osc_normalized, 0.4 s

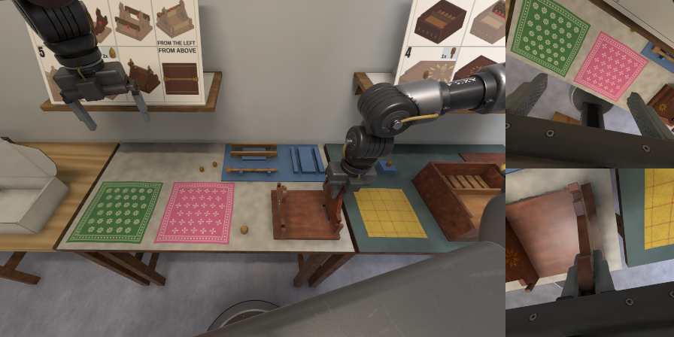R 378 -350 136, 0 0 -100, -27 -96 1, 12. L 590 183 352, 0 0 -100, 0 -100 0, 110. Base. Head -15 50. Camera 125 -20 647, 62 -17 -77, -26 -97 0

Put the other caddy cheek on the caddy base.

[-0.003, 0.005, -0.056, 0.000, 0.000, 0.000, 0.98, 0.000, 0.000, 0.000, 0.000, 0.000, 0.000, -1.00, 0.000, 0.000, 0.000, 0.000, 0.000]
